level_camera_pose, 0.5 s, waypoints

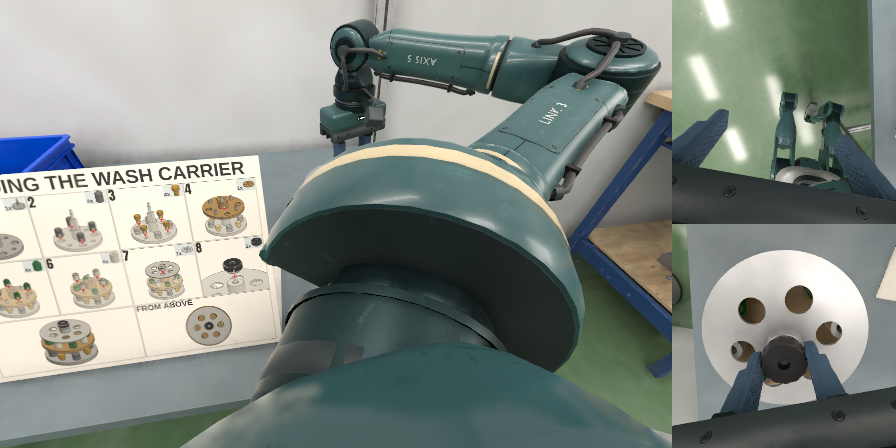R 31 307 511, 0 100 1, -85 1 -53, 41. L -376 69 -194, 0 100 0, 31 0 95, 110. Base. Head -72 42. Camera 476, 0 67 74, 100 0 0
R508577378500600501415501447041 L406517202500600500531500595110 B500500500 E500500

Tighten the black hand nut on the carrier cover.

R508577378501600501417500556032 E501500
